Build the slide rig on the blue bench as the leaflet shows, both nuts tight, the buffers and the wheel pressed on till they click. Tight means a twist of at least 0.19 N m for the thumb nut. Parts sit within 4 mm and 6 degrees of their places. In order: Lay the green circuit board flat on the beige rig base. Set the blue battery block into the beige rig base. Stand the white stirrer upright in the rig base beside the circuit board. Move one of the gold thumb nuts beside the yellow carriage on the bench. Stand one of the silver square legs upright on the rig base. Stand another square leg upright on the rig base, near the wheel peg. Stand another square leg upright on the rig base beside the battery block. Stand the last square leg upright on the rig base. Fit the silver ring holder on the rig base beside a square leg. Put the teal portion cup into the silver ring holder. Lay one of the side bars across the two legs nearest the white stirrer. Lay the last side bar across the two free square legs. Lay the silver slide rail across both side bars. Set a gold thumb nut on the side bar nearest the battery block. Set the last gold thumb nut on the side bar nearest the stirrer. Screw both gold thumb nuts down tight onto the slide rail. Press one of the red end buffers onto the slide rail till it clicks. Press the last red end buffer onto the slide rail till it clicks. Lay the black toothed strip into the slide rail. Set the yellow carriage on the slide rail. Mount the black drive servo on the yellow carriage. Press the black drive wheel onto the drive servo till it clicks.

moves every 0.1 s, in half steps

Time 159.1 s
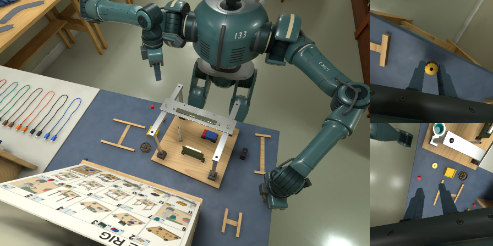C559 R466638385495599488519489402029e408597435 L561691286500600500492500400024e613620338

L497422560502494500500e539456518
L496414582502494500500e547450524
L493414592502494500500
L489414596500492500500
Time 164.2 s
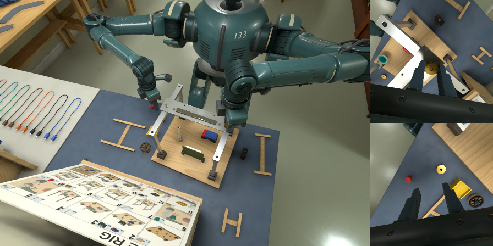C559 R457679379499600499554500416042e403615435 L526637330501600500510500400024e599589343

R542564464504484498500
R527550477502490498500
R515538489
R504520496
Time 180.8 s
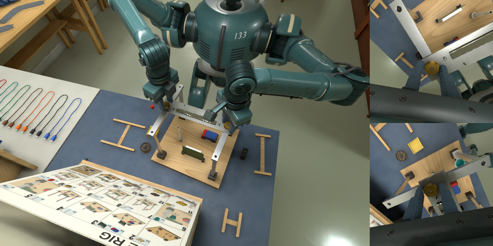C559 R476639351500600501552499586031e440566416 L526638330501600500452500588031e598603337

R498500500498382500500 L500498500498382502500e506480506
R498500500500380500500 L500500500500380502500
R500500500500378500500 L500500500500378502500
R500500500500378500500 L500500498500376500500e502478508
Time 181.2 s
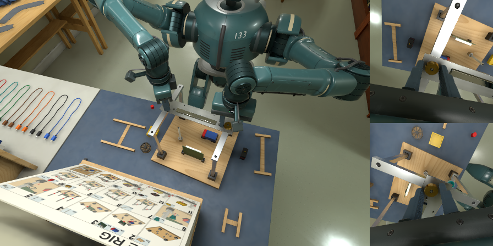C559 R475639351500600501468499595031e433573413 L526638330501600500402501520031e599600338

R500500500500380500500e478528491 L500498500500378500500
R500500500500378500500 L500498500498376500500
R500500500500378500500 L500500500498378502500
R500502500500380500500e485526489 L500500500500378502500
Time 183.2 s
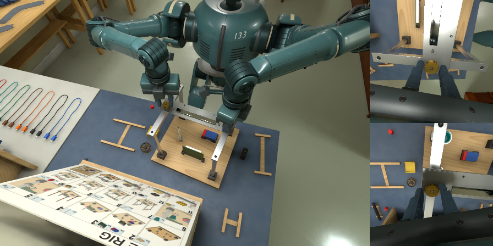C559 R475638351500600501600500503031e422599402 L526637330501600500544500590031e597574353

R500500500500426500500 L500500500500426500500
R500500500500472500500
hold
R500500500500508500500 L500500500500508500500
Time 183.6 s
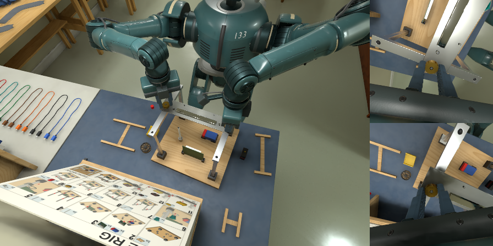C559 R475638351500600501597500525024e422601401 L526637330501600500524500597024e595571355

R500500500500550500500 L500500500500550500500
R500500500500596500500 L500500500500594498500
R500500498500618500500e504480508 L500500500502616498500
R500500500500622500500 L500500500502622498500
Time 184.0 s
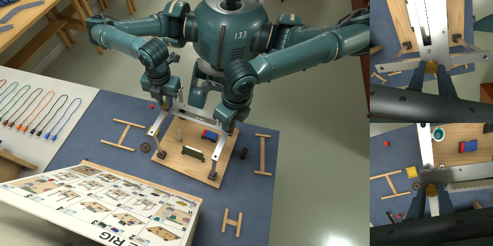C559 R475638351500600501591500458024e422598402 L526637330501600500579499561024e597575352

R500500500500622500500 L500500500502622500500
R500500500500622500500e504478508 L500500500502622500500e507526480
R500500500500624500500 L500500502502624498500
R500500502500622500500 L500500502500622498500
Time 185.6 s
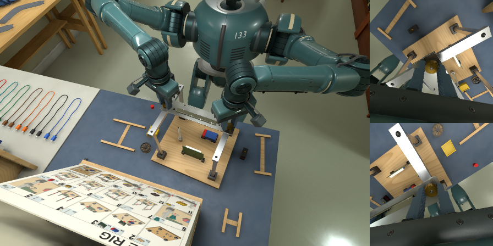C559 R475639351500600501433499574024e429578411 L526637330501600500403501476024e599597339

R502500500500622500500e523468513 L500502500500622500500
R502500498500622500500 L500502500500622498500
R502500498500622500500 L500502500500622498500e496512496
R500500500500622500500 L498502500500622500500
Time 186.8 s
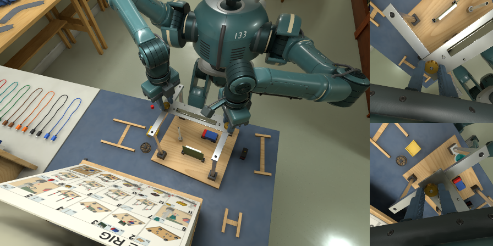C559 R475639351500600500573499569031e440566416 L526638330501600500474500597030e598604337

R500500500500500500500
L500500500500500500500
R500500500500492500500 L502498500500492500500
R500500500500454500500e490508495 L500498498500454500500
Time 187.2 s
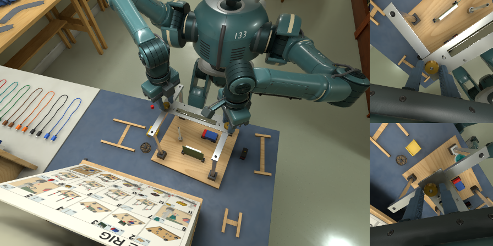C559 R475639351500600500569500573031e440566416 L526638330501600500468500595031e597604337

R500500500500412500500 L500500498500412500500e506482506
R500500500502392500500 L500500500500392502500e509464512
R498500500500386502500 L500500502500386502500e509460514
R498500500500386502500 L500498500500388500500
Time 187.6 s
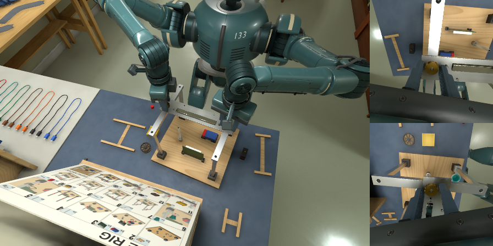C559 R475639351500600501498499600031e435571414 L526638330501600500411501546031e599598339

R498502502500384500500 L500500500500386500500
R500502500500386500500 L500500500498386502500e503476510
R500500500500386500500 L500500500498386502500
R500498500500386502500e487522489 L500498500500386502500
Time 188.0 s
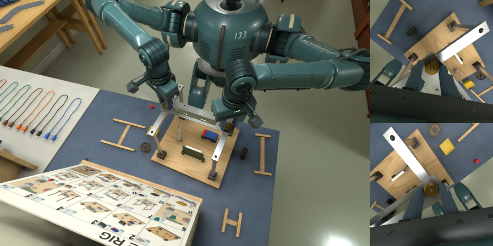C559 R475639352499600501425499566031e430578411 L526638330501600500406500466031e600594341

R498500500500388500500 L500500500500388502500
R500502500502384500500 L500498500500386500500
R500502500502384500500e489524489 L500498500500384500500e499476512
R500500500500386500500 L500500500500386502500
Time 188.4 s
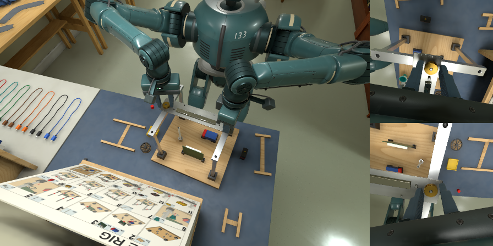C559 R475639351499600501401499489031e427583409 L526637330501600500462500408031e600590343

R500498500500388500500 L500500500498388502500
R500500500500386500500 L500500500500386500500
R500500498500386500500e492520492 L500500500500386500500
R500500500500386500500 L500500500500388502500
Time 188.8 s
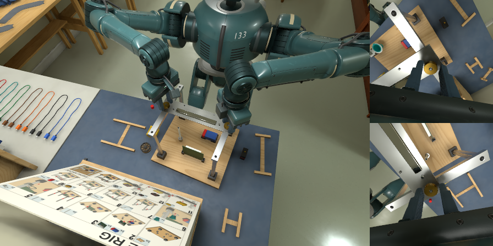C559 R475639351499600500441499419031e425588407 L526638330501600500542500409031e599586345

R500500500500386500500 L500498500498388502500
R500500500500386500500 L500498500500388500500
R500500500500386500500e494518494 L500500500500386500500e495472518
R500500500502386500500 L500500500500386500500
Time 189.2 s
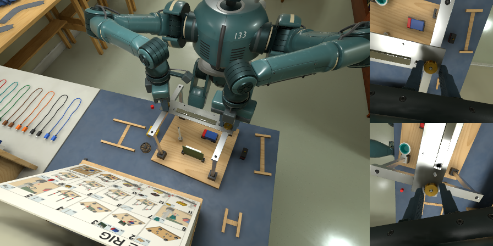C559 R475638351499600500519500402031e423593405 L526637330501600500595499469031e599581348

R500500502502386500500 L500500500498386502500
R500500500500386500500e496518492 L500500500498386502500
R500502500500386500500 L500500500500388500500
R500500500500386500500 L500498500500388500500e487468525
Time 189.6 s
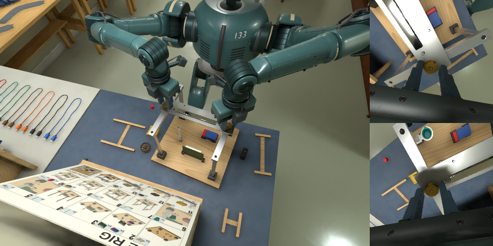C559 R475639351500600500585500447031e422597403 L526637330501600500588499548031e597575352

R500500500500386500500 L500498500500386502500
R500500500500384500500e500514492 L500498500500384502500
R500500500500392502469 L500500500500394500469
R500500500500430502500 L500500500500432500500
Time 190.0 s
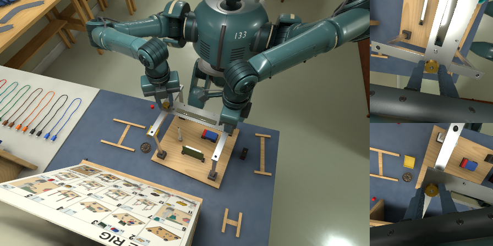C559 R475638351500600500597500522025e422600402 L526637330501600500529499596025e594569357

hold
L500500500500496500500
hold
hold
hold
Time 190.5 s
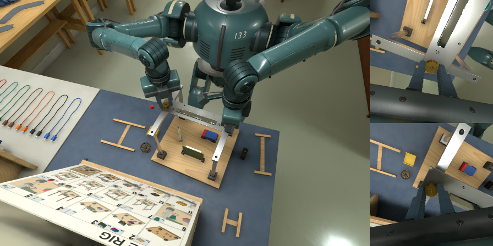C559 R475638351500600500596500527024e422601401 L526637330501600500524499597024e594568358

R500500500500550500500 L500500500500550500500
R500500500500598498500 L500500500500598500500
R500500500500620498500e501478510 L500500500500620500500e515528475
R500500500500620500500 L500500500502620500500
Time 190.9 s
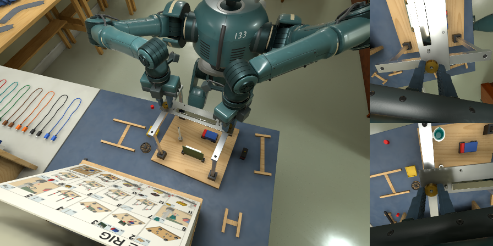C559 R475638351500600500592500461024e422598403 L526637330501600500579499561024e596573354

R500500500500622500500 L500500502502622500500
R500500498500624498500 L500500500500624500500
R500500498500624498500e503476512 L500500500500622498500
R500500500500624500500 L500502500500622498500
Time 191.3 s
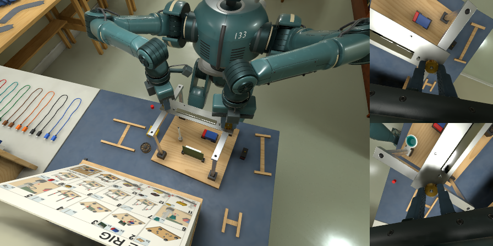C559 R475639351500600500528500404024e423594404 L526637330501600500597499477024e598579349

R500500500500624500500 L500502500502624500500e505526484
R500500500498622500500 L500502500502622500500
R500500500498622500500 L500502500500622500500
R500500500500622500500e509472510 L500502500500622500500
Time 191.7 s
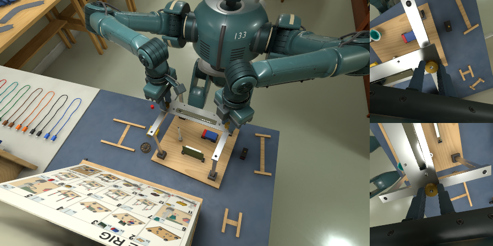C559 R475639351500600500443500418024e424590406 L526637330501600500544500410024e599585345

R500500498500622500500 L502502500502622498500
R500500500500624500500 L502502500500624498500
R500500500500624500500 L500502500500624500500e499522488
R500500500500622500500 L500502500502622500500
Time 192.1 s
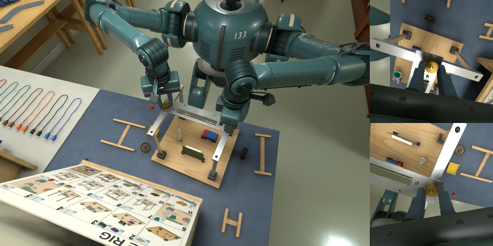C559 R475639351500600501400500492024e426584408 L526637330501600501458501409024e600591342

R500500500500622500500e515468513 L500502500500622500500
R500500500500624500500 L500502500500624498500
R500500500500622500500 L500502500500622498500
R500500500500622500500 L500502500502622498500e496520492
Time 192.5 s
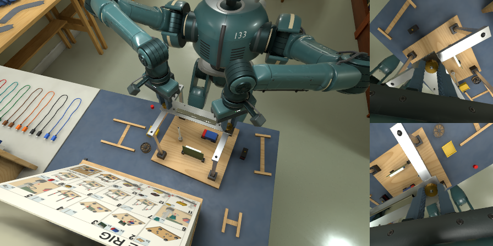C559 R475639351500600501432500573024e429578411 L526637330501600500403501477024e599595340

R502500500500624500500 L500502500502624498500
R502500500500622500500e527466513 L500502500502622500500
R500500498500624500500 L500502500502624500500
R500500498500622500500 L500502500500622500500e496516494
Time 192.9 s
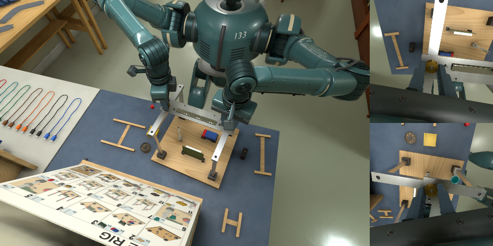C559 R475639351500600501514499599024e434572413 L526637330501600500421500561024e599600338

R500500498500622500500 L500502500500622498500
R500500500500614500500 L500502500500614498500
R500500500498574500500 L500502500500576500500
R500500500498528500500
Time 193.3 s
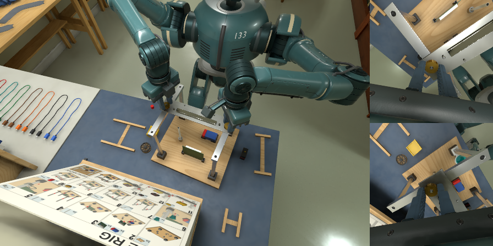C559 R475639351500600500571500571024e440566416 L526637330501600500474500597024e598603337

hold
R500500500500500500500
R500500500500500500510 L498502500500500500510
R500500500500500500507 L498502500500500500507
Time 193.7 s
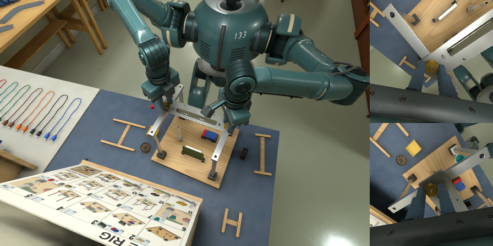C559 R475639351500600500572500570029e440566416 L526637330501600500475500597029e598603337

hold
L500500500
R500500500500494500500 L500500500500490500500
R500500500500472500500 L500500500500450500500e504486504
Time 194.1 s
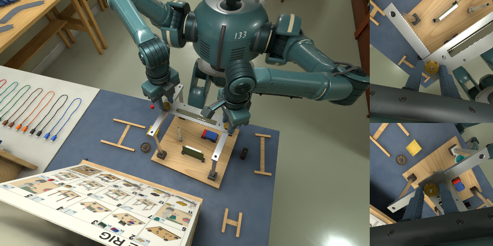C559 R475639351500600500569500573031e439566416 L526638330501600500468500595031e598603337

R500500500500448500500 L500500500500406500500
R500500500500436500500 L500498498498384500500
R500500500500432500500 L500500498498378502500
R500500498500430500500 L500498500498376502500e506478508
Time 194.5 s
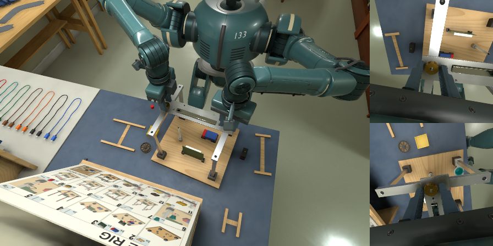C559 R475639351500600501529499596031e436570414 L526638330501600500408501540031e598600338

R500500500500432500500 L502500502500378502500
R500500500500434500500 L500498500500378502500
R498502500500434502500e490514495 L500500500500378502500e503478510
R498500500500434500500 L500500498500378500500
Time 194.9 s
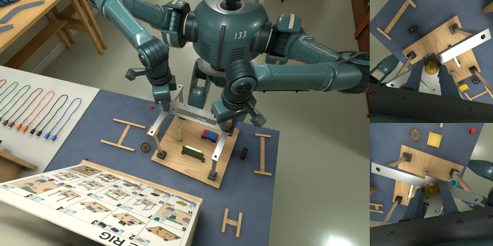C559 R475639351500600501480499598031e433573413 L526638330501600500411501455031e599595340

R500500502500432500500 L500500500500376500500
R500500500500432500500 L500500500498378500500e501474512
R500502500500432500500 L500498500498376502500
R500500500500432500500 L500498500498378502500
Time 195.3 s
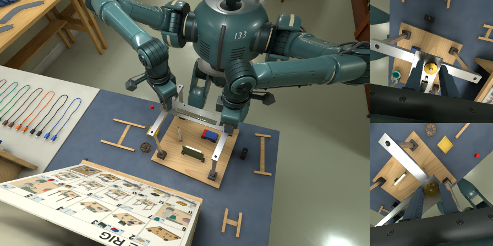C559 R475639351500600501436499577031e430577411 L526637330501600500480500402031e599590343

R500500500500432500500 L500500500500378502500
R500500500500432500500e492512496 L500500500500378500500e497472514
R500500500500432500500 L500500500500376500500
R500500500498432500500 L500498500498378502500
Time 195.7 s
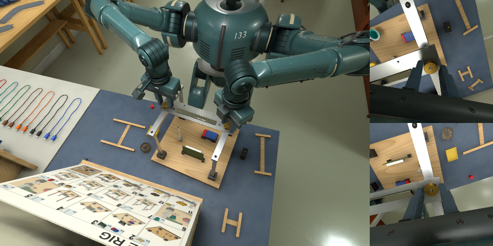C559 R475639351500600501407499537031e428580410 L526637330501600500563499423031e599585345

R500500500500432500500 L500500500498378502500e497472518
R500500500500434500500 L500500500500378500500
R500500500500434500500 L500498500500378500500
R500500500500432500500 L500498500498378502500e493470522
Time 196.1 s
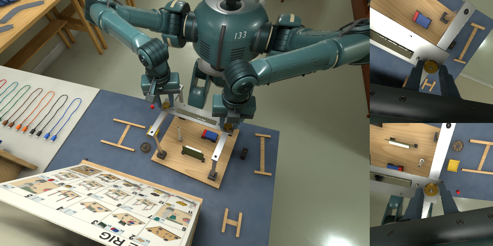C559 R475639351500600501401500489031e426584408 L526637330501600500600499500031e598580349

R500502500500432500500e496510496 L500500500498378500500
R500500500500432500500 L500500502500378500500
R500500500500432500500 L500500500500376502500
R500500500500432500500 L500500500498378502500e486466529
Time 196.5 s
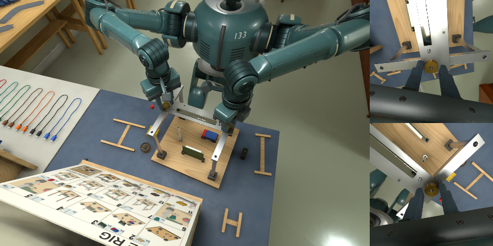C559 R475639351500600501418500443031e425587407 L526637330501600500563499578031e596573354

R500500500500438500469 L500500500498386500469
R498500500500460500500 L500498502500426500500
hold
R500500500 L500500498500496500500
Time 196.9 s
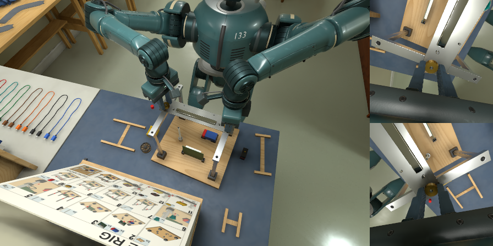C559 R475639351500600501434500425024e424589406 L526637330501600500524500597024e594569358

R500500500500500500500 L500500500
R500500500
hold
hold
R500500500500510500500 L500500500500548500500
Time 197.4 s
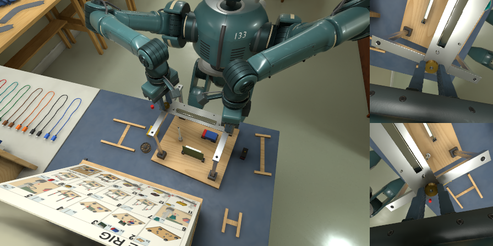C559 R475639351500600501434500425024e424589406 L526637330501600500524500597023e594569358

R500500500500520500500 L500500500502596500500
R502500500500526500500 L502500498502618498500
R502500500500526500500 L502500500502618498500
R500500500500526500500 L500500500502616498500
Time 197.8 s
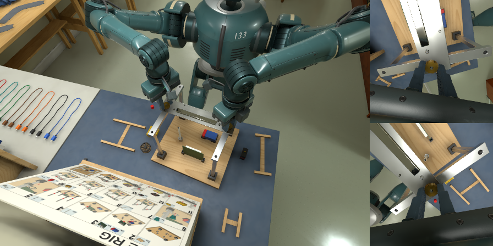C559 R475639351500600501423500436024e425588407 L526637330501600500584499554023e597575352

R500500500500526500500 L500500500502616500500e507524480
R500500500500526500500 L500500500502618500500
R500500500500524500500 L500500500500618498500
R500500500500524500500e504490504 L500500500500618498500
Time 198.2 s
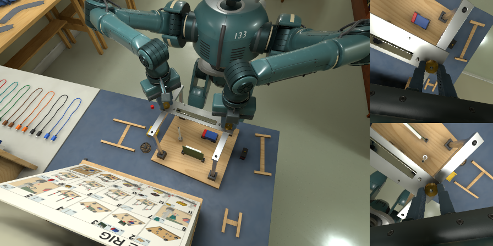C559 R475639351500600501412500452024e425587407 L526637330502600500596498472023e598581348

R500500500500526500500 L500500500502620500500
R500500500500526500500 L502502500502618500500
R502500500500524500500 L500502500500618498500
R500500500500524500500 L500502500500618498500e501520490
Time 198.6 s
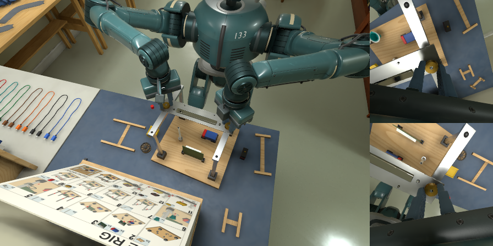C559 R476639351500600501405500469024e426585408 L526637330502600500541499409023e599587344

R500500500500524500500 L500502500502618498500
R500500500500526500500 L500502498502618500500
R502500500500526500500 L500502498500618500500
R502500500500526500500 L502502500500618500500e501518490
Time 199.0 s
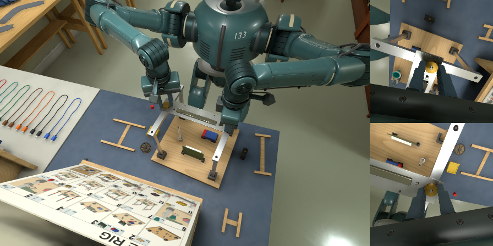C559 R476639351500600501401500487024e426584408 L526637329501600500459501409023e599592342

R500500500500524500500 L500502500500618498500
R500500500500524500500 L500502500502618498500
R500500500500526500500 L500502500502620498500
R502500500500526500500 L500502500502620498500e498518494
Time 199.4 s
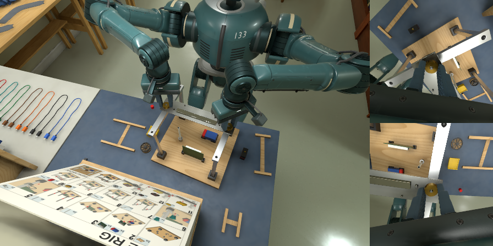C559 R476639351500600501400500505024e426583409 L526637330501600500404501472023e599596340

R502500500500524500500 L500502500502610498500
R500500500500514500500 L500502500502570498500
L500502500500528500500
hold
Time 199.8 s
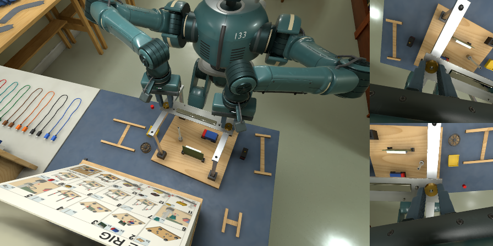C559 R476639351500600501401500516024e427583409 L526637330501600500403501524023e599598339

hold
L500502500500516498500
L500502498500534498500
L500502500500540498500
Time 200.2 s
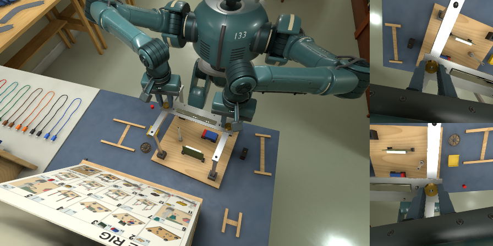C559 R476639352500600501401500516024e427583409 L526637330501600500406501535023e599599339

L500502500500540498500
L500502500500542498500
L500502500498542500500
L500502500498540500500
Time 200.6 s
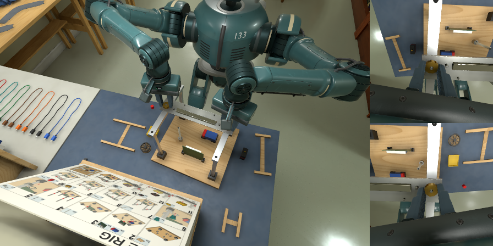C559 R476639352500600501401500516024e427583409 L526637330501600500421501561023e599601338

L500502500500538498500
L500502498500526498500
hold
L500502500
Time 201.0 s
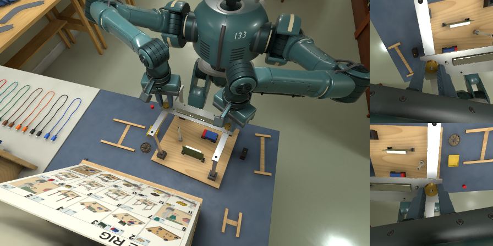C559 R476639352500600501401500516024e427583409 L526637329501600500433501574023e598602338

hold
L500502500498500500510
L500502500498500500507
hold
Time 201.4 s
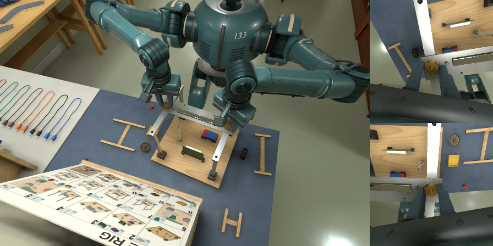C559 R476639351500600501401500516024e427583409 L526638330501600500433501574030e598602338

hold
L500498500500492500500
L500498500500454500500e502486504
L500500500500414500500
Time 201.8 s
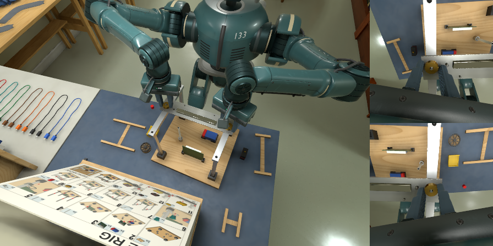C559 R476639351500600501401500516024e427583409 L526638329501600500418501558030e599601338

L500500500498392500500
L500500500498388500500e502480508
L500498500498388502500
L500498500500384502500
